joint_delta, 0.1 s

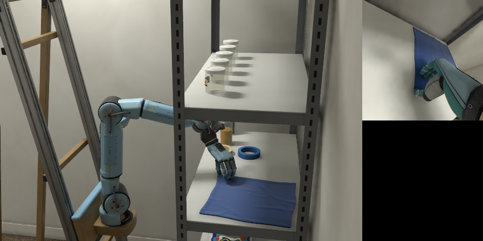R joints -28 -3 -17 108 -35 50 60, 770 -49 966, 3 -2 -100, 84 -54 3, 44, tips 15 17 124, 21 77 125, 4 76 125, -12 77 122, -28 79 110. Torso joints 344. Camera 941 -1700 1815, -20 92 -34, 98 20 -2

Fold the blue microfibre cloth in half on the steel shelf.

R501502500501499497501492t500505500i500495500m500495500r500495500l500498500
